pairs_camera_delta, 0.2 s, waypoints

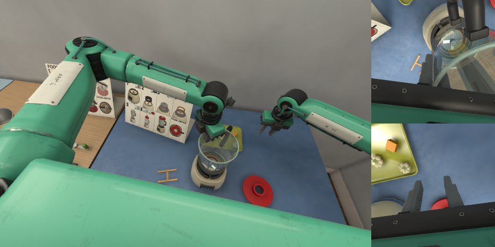R 384 40 690, 0 58 82, 97 20 -14, 36. L 82 58 563, 2 62 78, 45 69 -56, 4. Base. Head 12 54. Camera 1568, 0 -58 -82

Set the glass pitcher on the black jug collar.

R: position x=+0 y=+0 z=+0 rotation rx=+0.0 ry=+0.0 rz=+0.0 | L: position x=+5 y=-3 z=+2 rotation rx=-0.6 ry=+3.4 rz=+4.9 grip=-4 | base forward=+0 left=+0 turn_left=+0.0 | head pan=+0.2 tilt=+0.0
